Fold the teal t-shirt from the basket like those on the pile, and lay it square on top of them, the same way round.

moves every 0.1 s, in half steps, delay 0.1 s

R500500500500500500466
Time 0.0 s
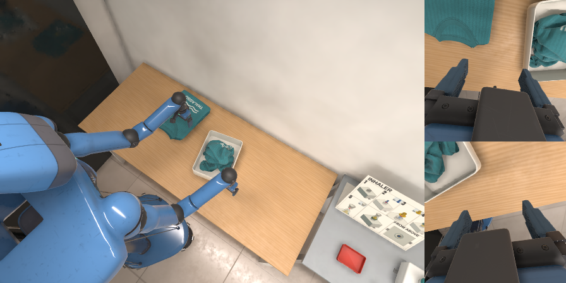C564 R520839339500600500578500437094e455805299 L457828438500600500577500437094e396785390

R493500510 L489500503501504499500
R484500524500496500500 L473498507503508494500
R472502543500494500500 L453500509507514490500
R462504564500492500500 L435500513509522486500
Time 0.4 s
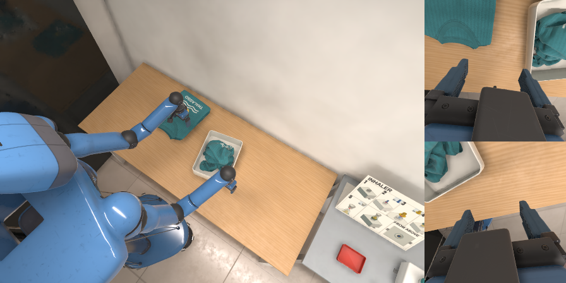C564 R518840343500600500579500438077e455805299 L454828439503600502575499433094e393788389

R456506573500490500500 L423502516510526485500
R455510571500490500500 L422502514510526485500
R457516567501490499500 L423502510510526485500
R459520564503490500500 L425502509510526485500
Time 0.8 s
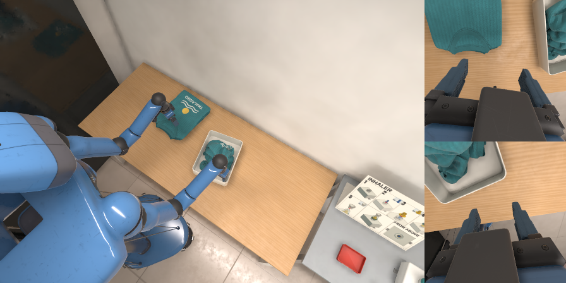C564 R508842358500600499583499444060e453805305 L437828442516598508560496420094e379798384

R461520560501490501500 L428502506512526486500
R462522556500490500500 L429502505513526485500
R462526553500490500500 L431502503512526483500
R462528553501490501500 L431502500510526485500
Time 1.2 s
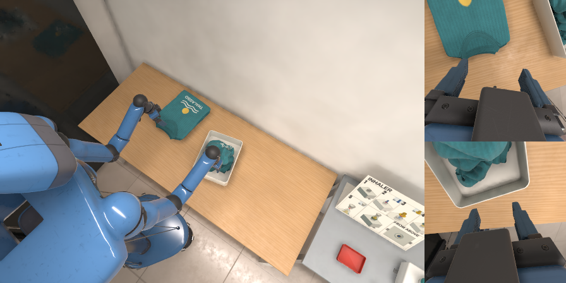C564 R500847372500600499587499451060e451804310 L421829444530595512542498409094e365805377

R465532550503490500500 L434504500509526483500
R467538546501490499500 L436506498507526482500
R470552541500492500500 L439510495507524482500
R475566538501494501500 L444512493506522480500
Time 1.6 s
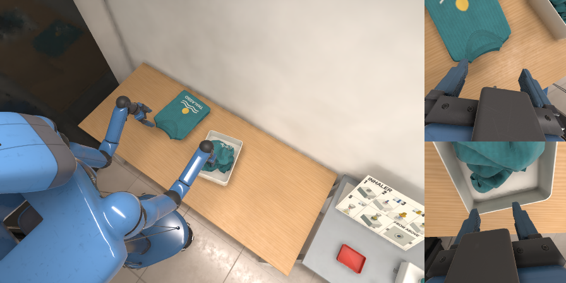C564 R492855382500600500590499457060e450802314 L407830444545589510523499403094e354808370

R481564529501494501500 L453512492505518482500
R487550518 L468510492503514486500
R493528510501498499500 L482506495502508493500
R497510503
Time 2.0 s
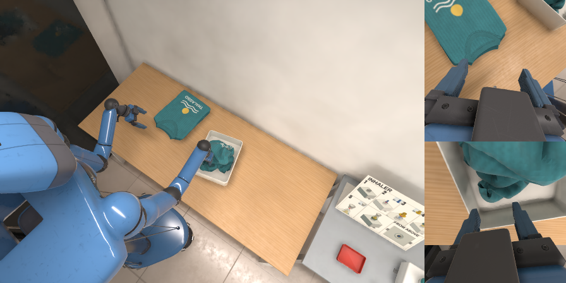C564 R488868388500600500592500460060e450801319 L397832442557582506510500401094e349809365

hold
hold
R500502500
R500512500
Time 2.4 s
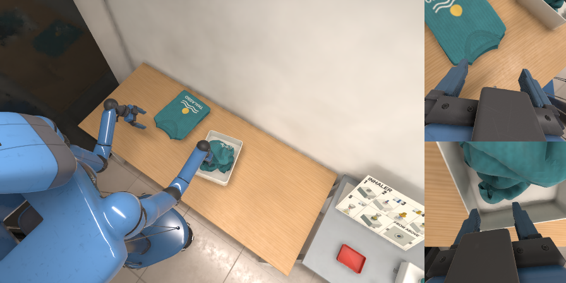C564 R488868388500600500592500461060e450801319 L397832442557582506510501401094e349809364

R500524500
R499538499
R497552500
R497556500
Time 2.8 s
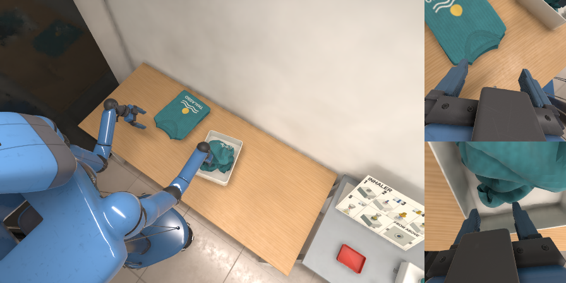C564 R488875388500600500592500461060e450800319 L397832442557582506510501401094e349809364

R499556499
R499556499
R497554497
R499544499
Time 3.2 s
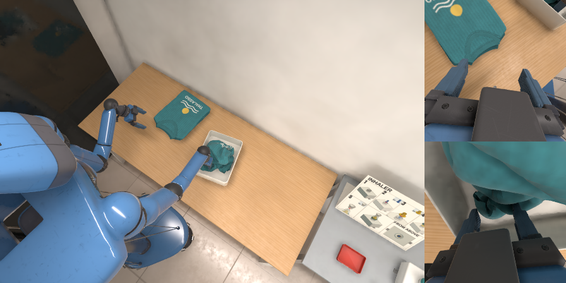C564 R488888388500600500592500461060e452798323 L397832442557582506510501401094e349809364

R499532499
R499514501
R499504499
hold
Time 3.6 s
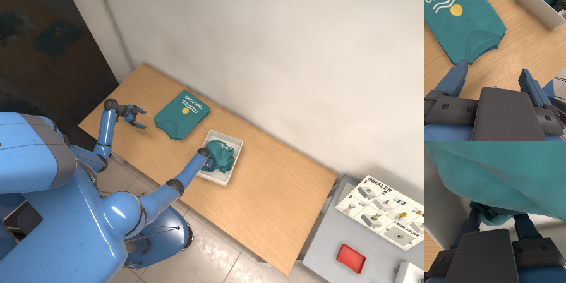C564 R487893388500600500592500461060e454795327 L397832442557582506510501401094e349809364

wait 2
L500500500
R499502499500500503490
R499502499500500503490
R499502499500500500490
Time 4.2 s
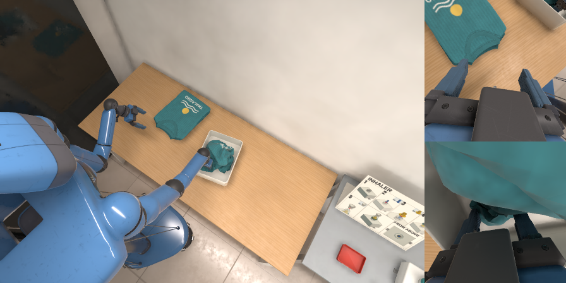C564 R487893388500600500592500461060e454795327 L397832442557582506510501401094e349809364

R499502499500500500490
R499502499500500503490
R499502499500500503490
R499502499500500500490
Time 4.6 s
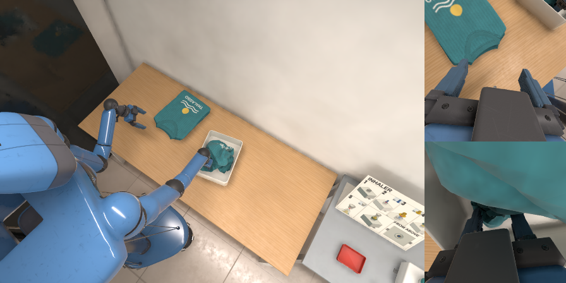C564 R488893388500600500592500461043e454795327 L397832442557582506510501401094e349810364

R497502500500500500490
R497502500501500501490
R499502499500500503490
R499502499499500501490
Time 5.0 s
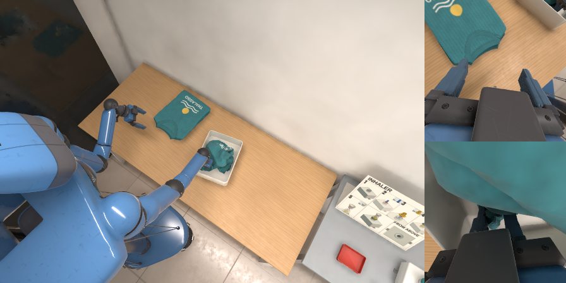C564 R487893388500600500592500461031e454796327 L397832442557582506510501401094e349810364

R499502499500500500490
R499502499500500500490
R499502499500500503490
R499502499500500503490
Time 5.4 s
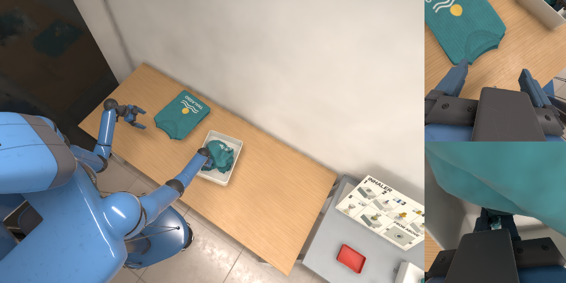C564 R487893388500600500592500461021e454795327 L397832442557582506510501401094e349810364

R499502499500500500490
R499502499500500500490
hold
R499504499500500500493
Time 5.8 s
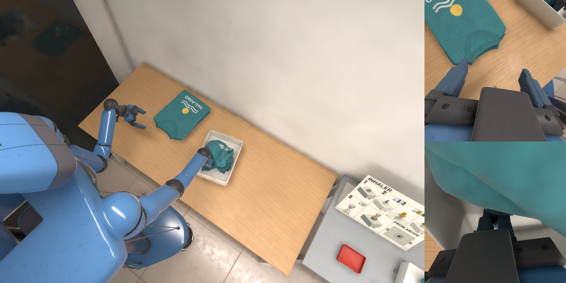C564 R488893388500600500592500461013e454795327 L397832442557582506510501401094e349809364

R499504499500500500493
hold
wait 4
R500484500501498501500
R503462503504498499500
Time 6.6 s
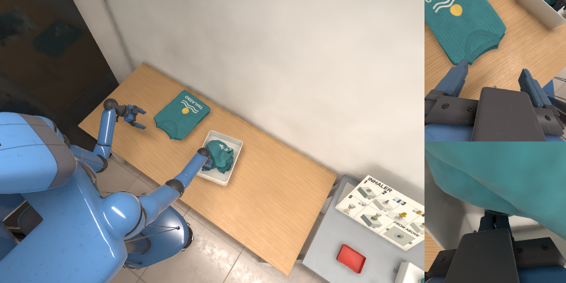C564 R488893388500600500592500460008e454795327 L397832442557582506510501401094e349809364

R507438504509500497500
R508416503509498497500
R508406500510498496500
R510406499511498497500
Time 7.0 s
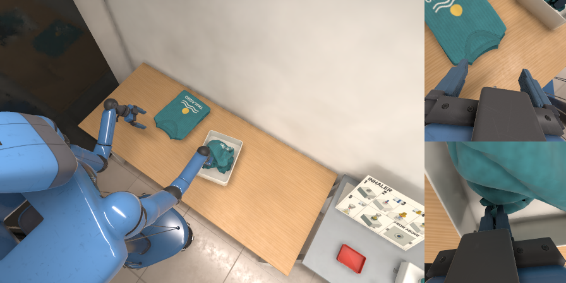C564 R489881389502600505592500462008e450801319 L397832442557582506510500401094e349810364

R510408502511498497500
R508408506510500496500
R508408506510498496500
R511406506510498496500
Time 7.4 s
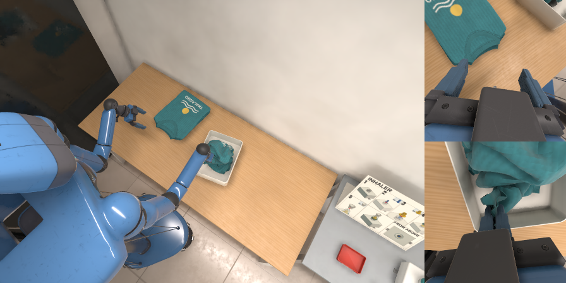C564 R491861390505599514593501463008e447804313 L397832442557582506510501401094e349810364

R510406504509498497500
R510412504509498497500
R508430503509500497500
R506450503506500497500
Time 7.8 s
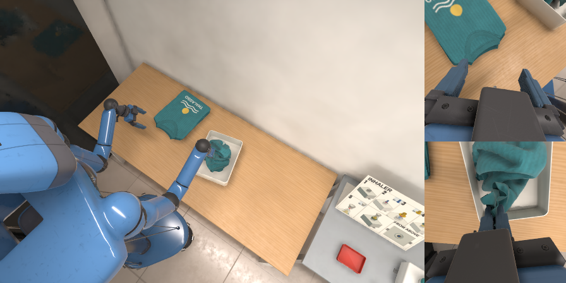C564 R493841391507597521593501464008e448804312 L397832442557582506510500401094e349809364

R504474501
hold
hold
hold
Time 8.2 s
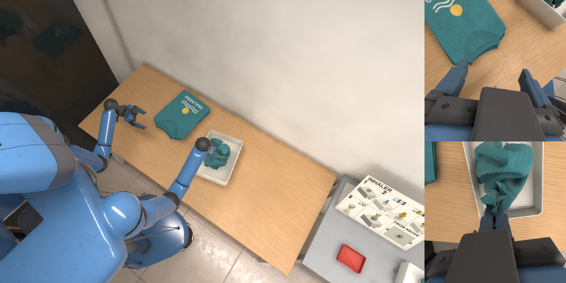C564 R494834391509597524593501464008e449803313 L397832442557582506510501401094e349810364

hold
hold
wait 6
R501476504507498499500
R504450510516496496500
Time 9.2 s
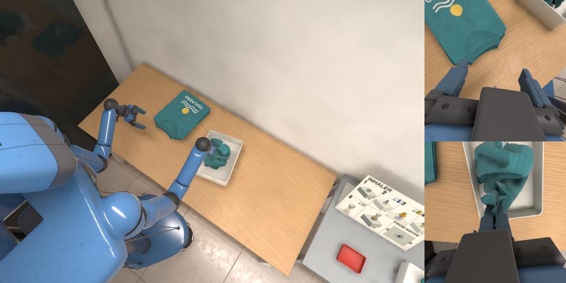C564 R494834391508597524593501464008e449803313 L397832442557582506510501401094e349810364

R507426516521496493500
R511410520526496492500
R512400521528494492500
R511398520530494491500
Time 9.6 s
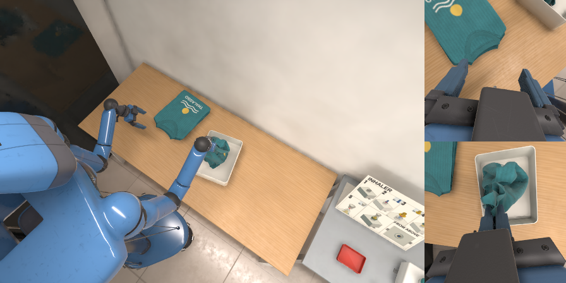C564 R496816395513590541595502468008e450803313 L397832442557582506510501401094e349809364

R508398520530494491500
R507396518530494491500
R504394516530494491500
R501392516528494492500
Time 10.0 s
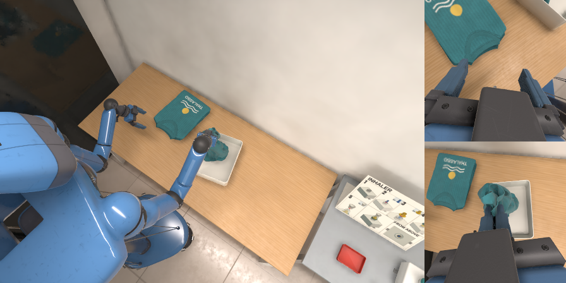C564 R498794399516578560596501472008e453801315 L397832442557582506510500401094e349810364

R500388514528492492500
R500390511527490493500
R501394510524490496500
R501396510523488498500
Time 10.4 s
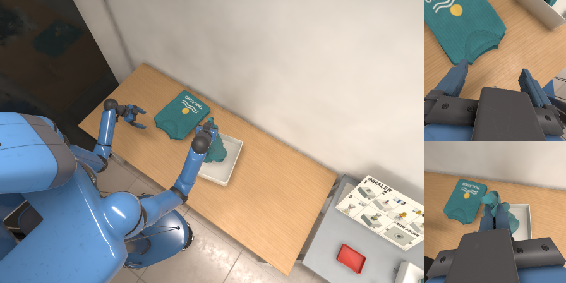C564 R498769402516563576598501479008e458798320 L397832442557582506510501401094e349810364

R501396510523488498500
R500394508523488498500
R501392507523488498500
R501394507523488498500
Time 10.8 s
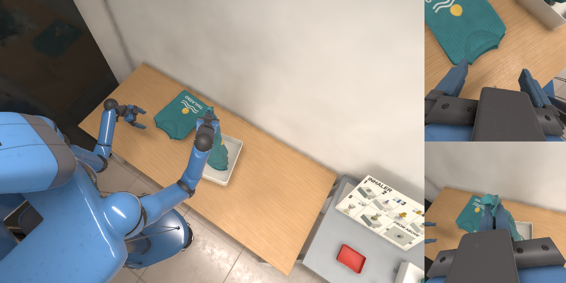C564 R498746404510549587599502488008e468790326 L397832442557582506510501401094e349810364

R500396508523488498500
R496396507523488498500
R493394504523488498500
R491392503523488498500
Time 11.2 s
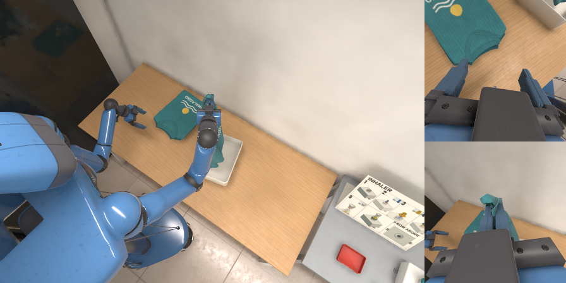C564 R498723406503534594600501497008e477780332 L397832442557582506510501401094e349810364

R487392504520486500500
R484394507518486502500
R480394508516488502500
R476394510516488502500
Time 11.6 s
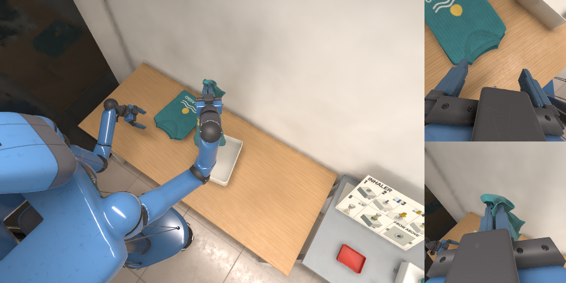C564 R495700407493521598600501507008e485767337 L397832442557582506510501401094e349809364

R470396512516488502500
R467400512516488502500
R464400512516486502500
R463400511516486502500
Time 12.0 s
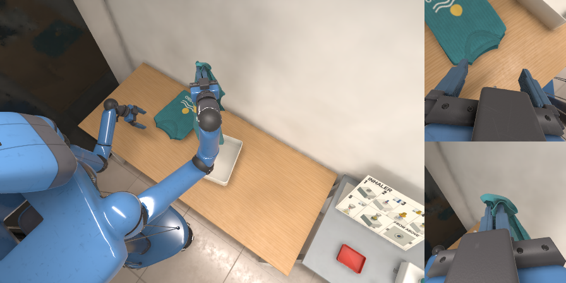C564 R489677410484510598599501516008e490752343 L397832442557582506510501401094e349810364

R459400512516488502500
R459406512514490503500
R464424509513490502500
R476448504510492502500
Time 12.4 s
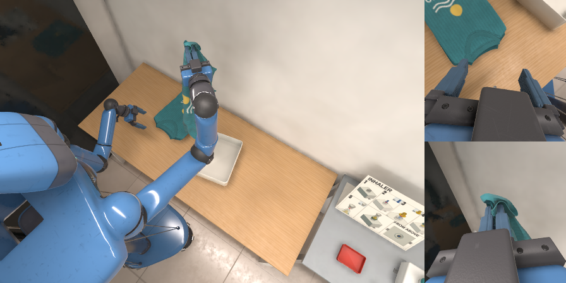C564 R480657413475500597597500525008e489738349 L397832442557582506510501401094e349810364

R487472501
hold
hold
hold
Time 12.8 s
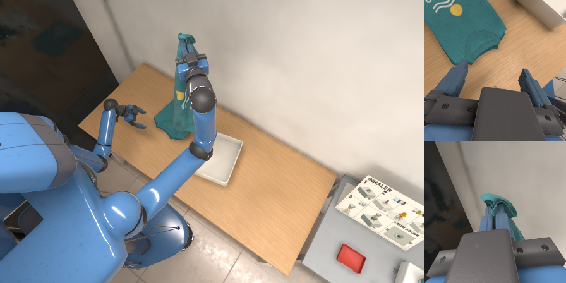C564 R478652414472497596596500528008e489733351 L397832442557582506510500401094e349810364

hold
hold
E500491
E501468
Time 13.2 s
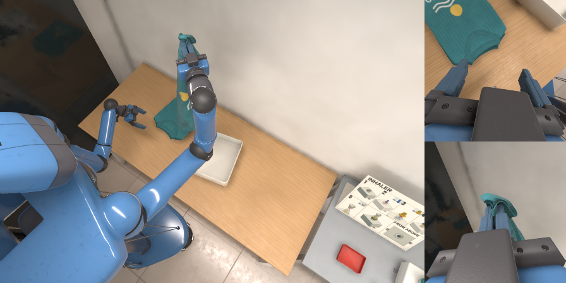C564 R478652414472497596596500528008e489733351 L397832442557582506510500401094e349810364

E501440
E502421
E501423
E501446
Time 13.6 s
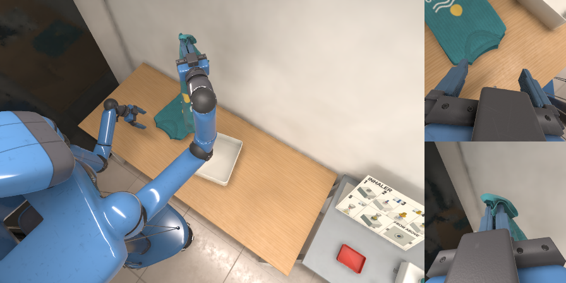C564 R478652414472497596596500528008e489733351 L397832442557582506510501401094e349810364

hold
hold
hold
hold
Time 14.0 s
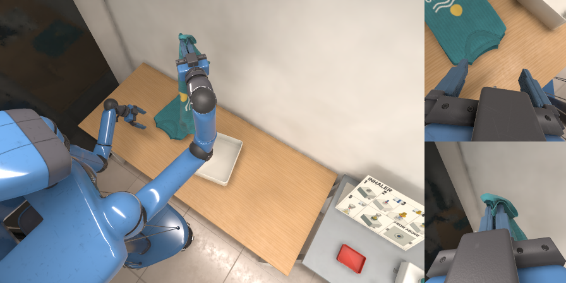C564 R478652413472497596596500528008e489733351 L397832442557582506510501401094e349810364

hold
hold
hold
hold
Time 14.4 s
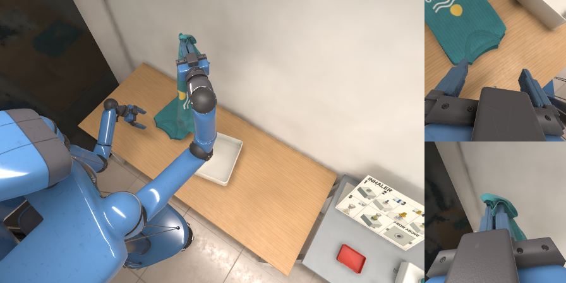C564 R478652414472497596596500528008e489733351 L397832442557582506510501401094e349810364

hold
hold
hold
hold
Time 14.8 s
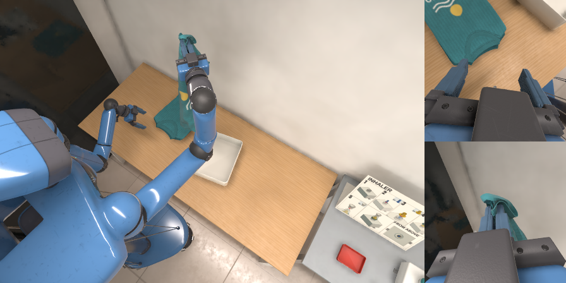C564 R478652414472497596596500528008e489733351 L397832442557582506510500401094e349810364

hold
hold
hold
hold
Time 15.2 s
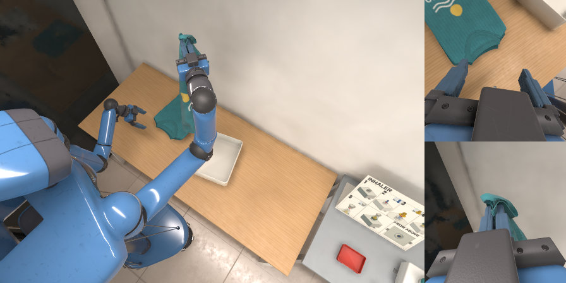C564 R478652414472497596596500528008e489733351 L397832442557582506510501401094e349810364

hold
hold
hold
hold
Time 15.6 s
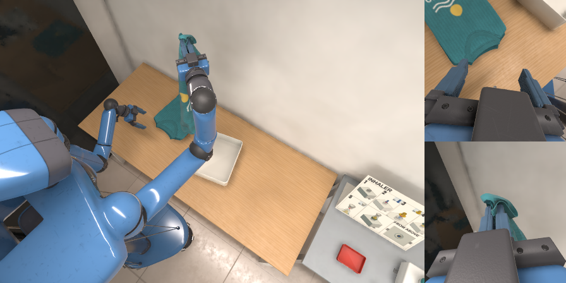C564 R478652414472497596596500528008e489733351 L397832442557582506510501401094e349810364

hold
hold
hold
hold
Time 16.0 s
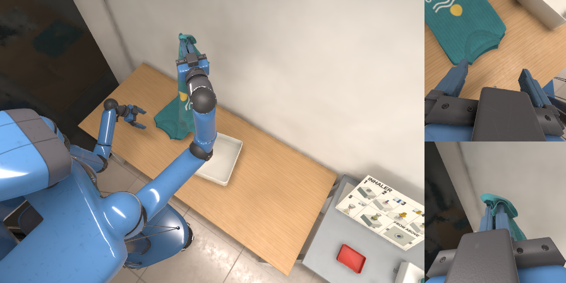C564 R478652414472497596596500528008e489733351 L397832442557582506510501401094e349810364

hold
hold
hold
hold
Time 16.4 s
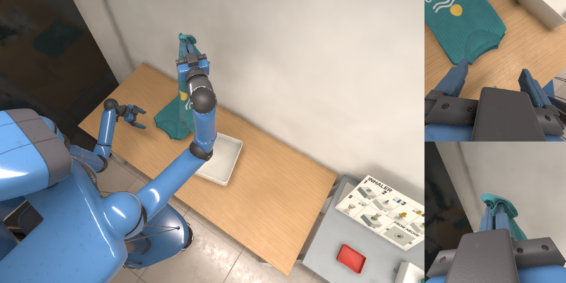C564 R478652414472497596596500528008e489733351 L397832442557582506510501401094e349810364

hold
hold
hold
hold
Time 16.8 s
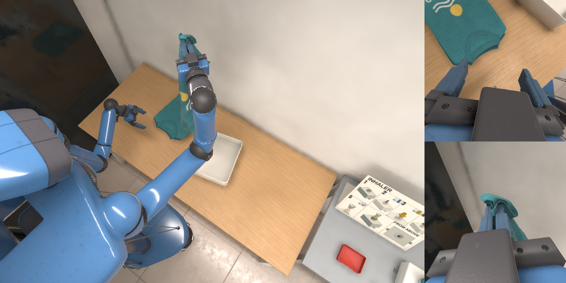C564 R478652414472497596596500528008e489733351 L397832442557582506510501401094e349810364

hold
hold
hold
hold
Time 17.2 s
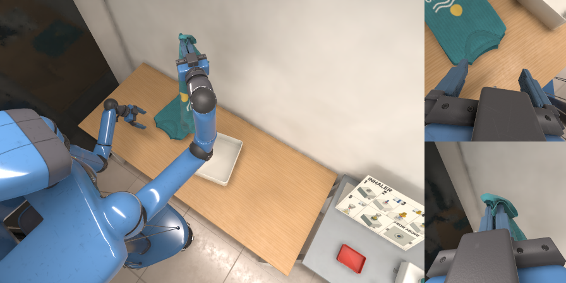C564 R478652414472497596596500528008e489733351 L397832442557582506510501401094e349810364

hold
hold
hold
hold
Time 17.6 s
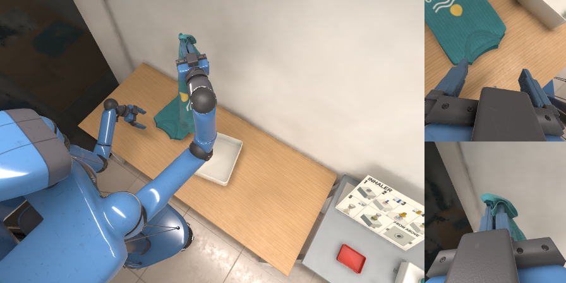C564 R478652414472497596596500528008e489733351 L397832442557582506510501401094e349810364

hold
hold
hold
hold
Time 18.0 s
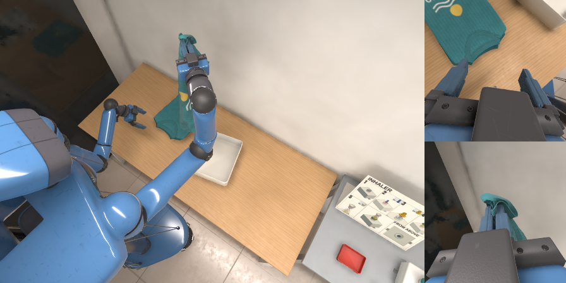C564 R478652414472497596596500528008e489733351 L397832442557582506510501401094e349810364

hold
hold
hold
hold
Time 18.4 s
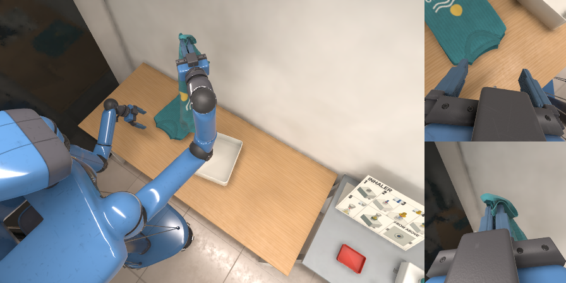C564 R478652414472497596596500528008e489733351 L397832442557582506510501401094e349810364

hold
L501498499499500499500
L504496499499504493500
L508490500499506487500
L516484502498510480500
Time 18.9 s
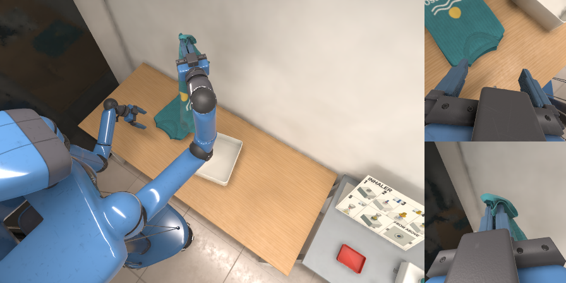C564 R478652413472497596596500528008e489733351 L398832442560580504508499400094e349809365

L518478502498514474500
L520476500498514472500
L520476500498514472500
L518476499498514472500
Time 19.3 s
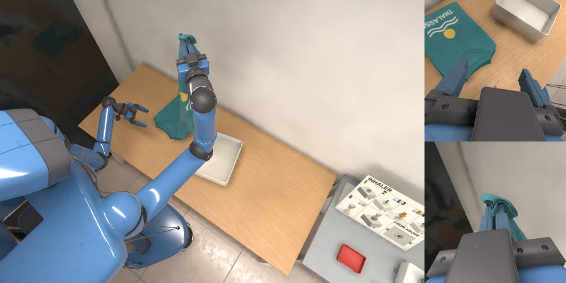C564 R478652414472497596596500528008e489733351 L402827443574567497498497400094e349809368

L518476499496514470500
L518476499496514470500
L520474500498514472500
L518476499498514472500
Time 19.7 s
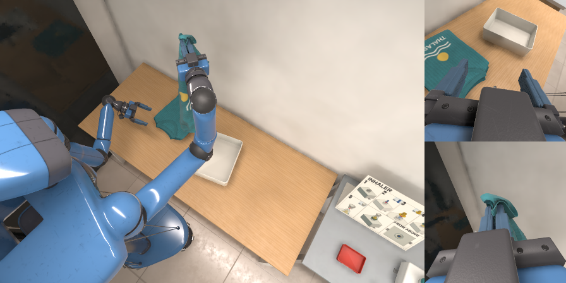C564 R478652413472497596596500528008e489733351 L406822442586549486487496401094e348808372

L516476499498514472500
L516474499496514473500
L514474500496514473500
L511480500498510477500
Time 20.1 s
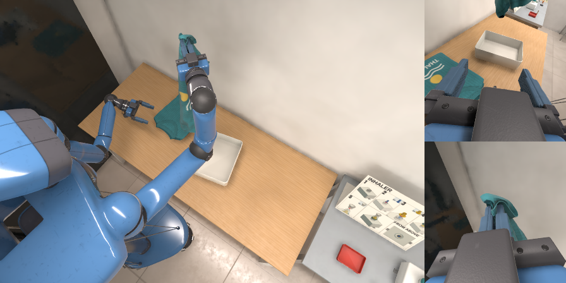C564 R478652414472497596596500528008e489733351 L410816442592530476475498403094e349807377

L508486500499508484500
L506492500500504492500
L501496499
hold
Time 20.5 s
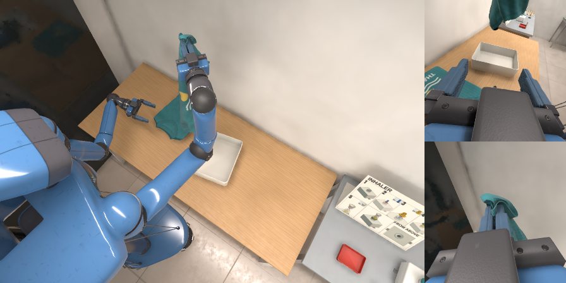C564 R478652414472497596596500528008e489733351 L412814443594520471470500405094e349806380

hold
L514502495499500499500
L533504491499500496500
L553508486499500493500
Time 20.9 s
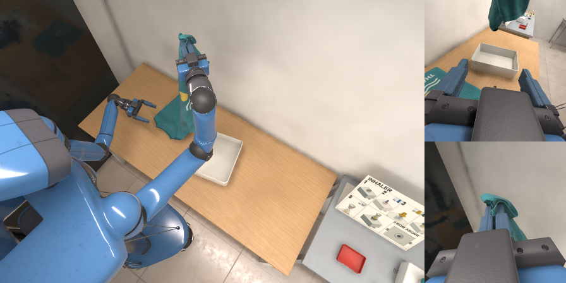C564 R478652413472497596596500528008e489733351 L414814442594519471470500404094e349806380

L564512480497500491500
L568512479496500490500
L568510482497500489500
L568510482497500489500
